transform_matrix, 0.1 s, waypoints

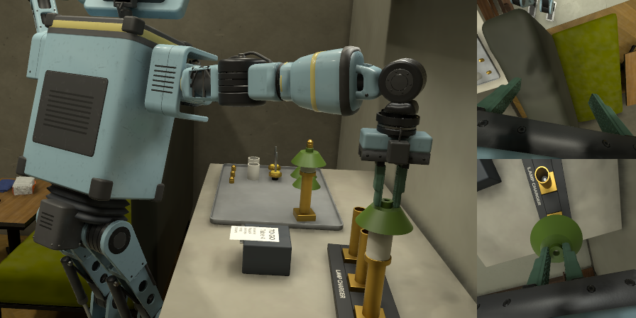R -138 -835 1087, 0 0 -100, 44 -90 0, 21. L 353 249 1213, 0 0 -100, 0 100 0, 110. Base. Camera -955 -1035 1382, 81 51 -28, 54 -84 4
right matrix: 0.899 0.437 0.001 -0.138 0.437 -0.899 0.000 -0.835 0.000 0.000 -1.000 1.087; gripper: 0.021
left matrix: -1.000 0.000 0.000 0.353 0.000 1.000 0.000 0.249 0.000 0.000 -1.000 1.213; gripper: 0.110
base: 0.000 0.000 0.000

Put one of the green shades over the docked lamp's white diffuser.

right matrix: 0.899 0.437 -0.001 -0.139 0.437 -0.899 -0.001 -0.835 -0.001 0.000 -1.000 1.081; gripper: 0.015
left matrix: -1.000 -0.001 0.000 0.354 -0.001 1.000 0.000 0.249 0.000 0.000 -1.000 1.213
